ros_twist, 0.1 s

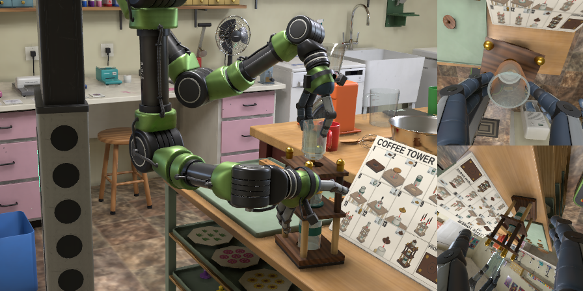R 379 -442 226, 57 54 -62, -81 22 -55, 126, tips 0 -75 146, 12 74 147, -12 74 147. L 481 -222 343, 0 2 -100, 17 -98 -2, 51, tips 0 34 145, 12 -34 147, -12 -35 147. Base. Camera -198 -1606 725, 28 92 -27, 96 -29 2

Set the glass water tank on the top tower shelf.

right_twist: {linear: {x: 0.000, y: 0.000, z: 0.000}, angular: {x: 0.00, y: 0.00, z: 0.00}}
right_gripper: {position: 0.126}
right_thumb: {thumb_x: 0.000, thumb_y: 0.000, thumb_z: 0.000}
right_index: {index_x: 0.000, index_y: 0.000, index_z: 0.000}
right_middle: {middle_x: 0.000, middle_y: 0.000, middle_z: 0.000}
left_twist: {linear: {x: 0.014, y: 0.008, z: -0.023}, angular: {x: 0.00, y: 0.00, z: 0.00}}
left_gripper: {position: 0.036}
left_thumb: {thumb_x: 0.000, thumb_y: 0.000, thumb_z: 0.000}
left_index: {index_x: 0.000, index_y: 0.000, index_z: 0.000}
left_middle: {middle_x: 0.000, middle_y: 0.000, middle_z: 0.000}
cmd_vel: {linear: {x: 0.000, y: 0.000}, angular: {z: 0.00}}
